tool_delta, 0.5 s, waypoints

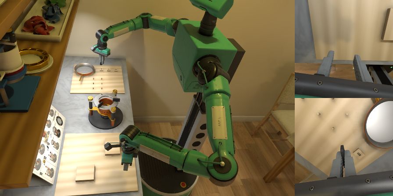R -214 883 1381, -1 100 0, -92 0 40, 5. L 30 914 569, 0 100 -1, 2 1 100, 42. Base. Camera 1015, 9 65 76, 99 -14 0

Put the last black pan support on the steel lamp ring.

R571454479500500563495 L500500500 B500500500
